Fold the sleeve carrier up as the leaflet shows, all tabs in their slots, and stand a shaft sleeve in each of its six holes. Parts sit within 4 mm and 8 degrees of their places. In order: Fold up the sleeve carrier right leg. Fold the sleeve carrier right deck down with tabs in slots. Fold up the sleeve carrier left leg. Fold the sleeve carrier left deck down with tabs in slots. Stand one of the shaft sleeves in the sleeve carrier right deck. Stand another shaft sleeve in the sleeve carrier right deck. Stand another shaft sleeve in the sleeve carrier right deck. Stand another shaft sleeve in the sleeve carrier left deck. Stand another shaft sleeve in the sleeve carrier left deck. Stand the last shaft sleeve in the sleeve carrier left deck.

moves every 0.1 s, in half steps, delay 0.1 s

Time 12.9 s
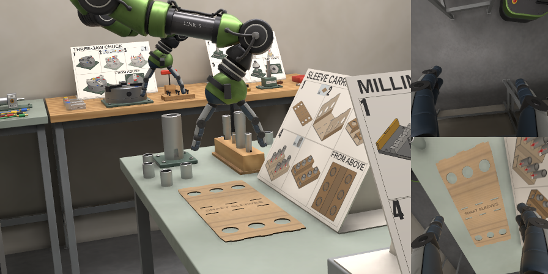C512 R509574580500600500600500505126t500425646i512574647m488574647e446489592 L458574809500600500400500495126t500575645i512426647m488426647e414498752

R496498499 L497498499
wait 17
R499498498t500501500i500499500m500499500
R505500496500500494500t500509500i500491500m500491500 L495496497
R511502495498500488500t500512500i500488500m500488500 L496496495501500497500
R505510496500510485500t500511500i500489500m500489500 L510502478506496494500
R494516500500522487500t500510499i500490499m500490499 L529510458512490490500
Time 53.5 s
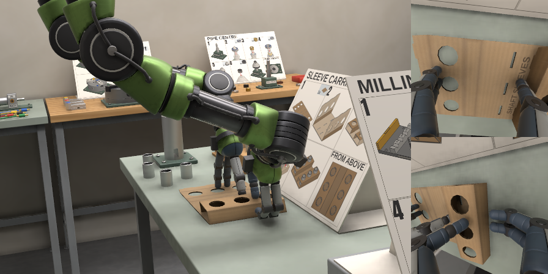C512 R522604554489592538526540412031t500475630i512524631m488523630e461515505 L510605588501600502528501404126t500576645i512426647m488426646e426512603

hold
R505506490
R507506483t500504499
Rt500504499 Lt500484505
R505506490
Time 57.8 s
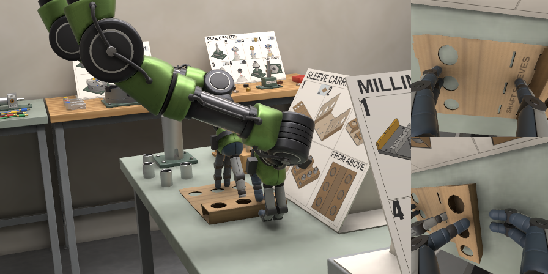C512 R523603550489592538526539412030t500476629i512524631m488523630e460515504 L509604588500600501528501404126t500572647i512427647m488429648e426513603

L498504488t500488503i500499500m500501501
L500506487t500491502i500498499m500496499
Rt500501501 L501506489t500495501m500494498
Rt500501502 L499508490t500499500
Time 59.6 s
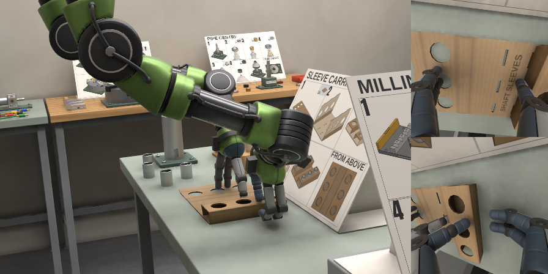C512 R524603550489593536527538411030t500476629i512524631m488523630e461515504 L510604585500600502529502404126t500575645i512426647m488426647e427512602

R502504499 L496494508505500503500t500506498
R503494497t500492503i500504500m500504500 L494486514509500503500t500498499i500504500m500504500
R502480499491500497500t500481507i500512505m500513505 L493484517509500503500t500488500i500512500m500512500
R499466503482500495500t500471516i500520516m500520516 L492486513t500486501i500512500
R492464502481500493500t500475513i500525515m500526515 L490490509t500487500i500511499m500510499
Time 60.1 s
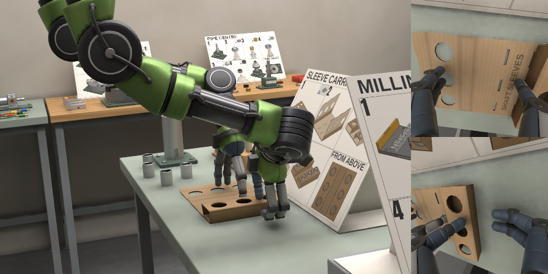C512 R524601550490594532527534410057t500460638i512534637m488534637e458516504 L510602587498600506529506404113t500566645i512437647m488436647e425513602

R489472499484500495500t500477508i500525510m500525510 L488490508t500487500i500511499m500510499
R487484498488500495500t500481502i500526503m500526503 L488492508t500488500i500511500m500511500
R487490498489500497500t500484501m500519502 L488492510t500487500i500513500m500512500
R487492498489500497500m500512501 L489492512t500487497i500513496m500512498
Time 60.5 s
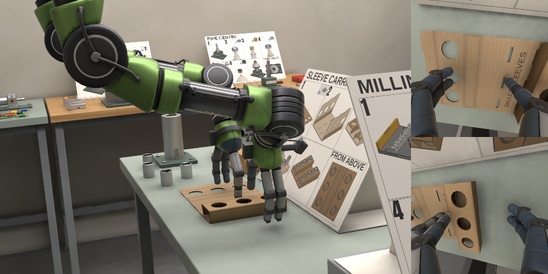C512 R523598549493597524528525407116t500432646i512565647m488566647e453517504 L508601588498600506529506404086t500552645i512449646m488448647e423514602

R486492496488500495500t500492499i500509499m500508499 L490492514t500488493i500512493m500512495
R484492497488500495500 L488492514t500487487i500513486m500512489
R482492497488500495500t500497499i500504500 L484492515t500487487i500512488m500513486
R485490498489500497500m500502500 L480494517497500499500t500488491i500511491m500511489
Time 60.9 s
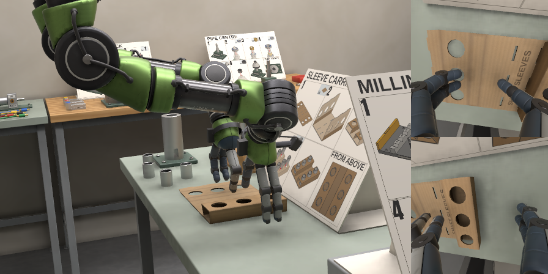C512 R521597549495598518528518406126t500425645i512574646m488573647e448518504 L506600590498600506529506404053t500536634i512467634m488465637e420515603

R484490497489500497500 L481496519496500499500t500489495i500510496m500510493
R484492497489500497500 L481498519493500498500t500500499i500499499m500499500
R484492497488500495500 L481502519493500498500t500492496i500507498m500507498
R484492497488500495500 L479504519493500498500t500498499i500501499m500501499
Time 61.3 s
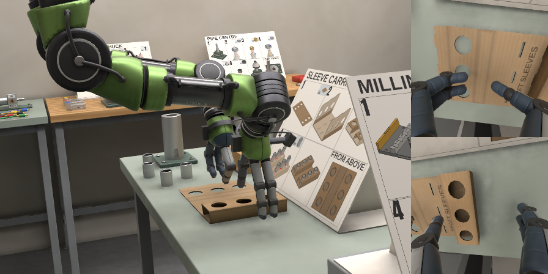C512 R519595548497599511528512405126t500425645i512574647m488574647e445518503 L503599593499600503529503404039t500528630i512473631m488471632e417515604

R484492497488500495500 L479504521493500498500t500492497i500507498m500506497
R485490498489500497500 L479504519493500498500t500500501i500501500m500502500
R485490498489500497500 L479504519493500498500t500498500i500502500m500503500
R484490497489500497500 L479504519493500498500t500502502i500499501m500501501
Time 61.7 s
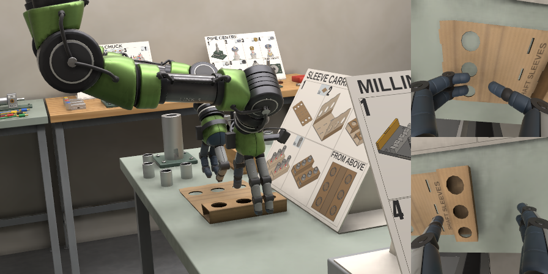C512 R517594547499600506529506404126t500425645i512574647m488574647e443518503 L501600596500600500529500404029t500523628i512477629m488476630e414516605

R484492497489500497500 L479502521493500498500
R484494497488500495500 L479502521493500498500
R485496500488500495500 L479504521493500498500
R488498502491500497500 L479504519493500498500
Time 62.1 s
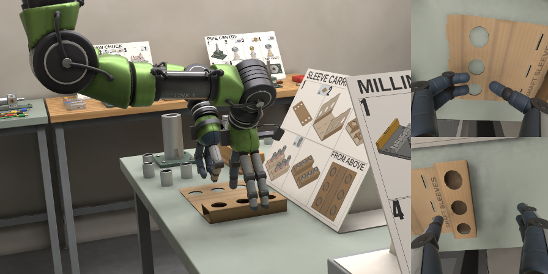C512 R515593547500600499529499404126t500425645i512574647m488574647e440518502 L498601599501600496529495404030t500524629i512477630m488477630e412517605

R489502504493500498500 L479504519495498497500
R491506505 L479504519493500498500
R492508507 L479504519493500498500
R494510506 L481504519493500498500
